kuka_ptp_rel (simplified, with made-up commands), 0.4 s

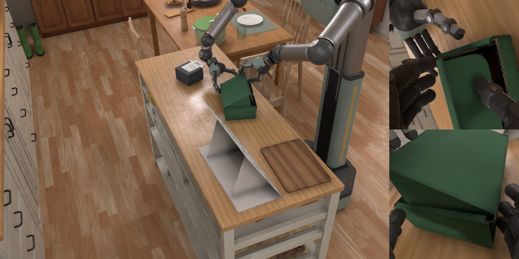R joints 58 34 -99 53 -32 65 126, 530 -113 73, -17 93 -31, 97 9 -23, 115, tips 0 -70 145, 23 68 147, 0 63 148, -23 62 148. L joints 74 33 -118 120 -6 -47 90, 461 -42 138, 51 -52 -69, -48 49 -73, 47, tips 0 34 146, 23 -30 146, 0 -30 146, -23 -30 146. Torso joints 925. Base. Camera 1268 1581 1259, -23 -74 -63, -93 35 -7

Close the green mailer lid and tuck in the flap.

R: PTP_REL {A1 0.03, A2 0.12, A3 0.06, A4 0.21, A5 -0.05, A6 -0.09, A7 0.02}
R: GRIP(115.8)
R: SET_middle({middle_x 0.0, middle_y 3.0, middle_z -1.0})
R: SET_ring({ring_x 0.0, ring_y 5.6, ring_z -1.6})
L: PTP_REL {A1 0.66, A2 -0.63, A3 -1.00, A4 -0.70, A5 0.59, A6 0.44, A7 0.49}
L: GRIP(44.3)
L: SET_thumb({thumb_x 0.0, thumb_y -0.7, thumb_z -1.1})
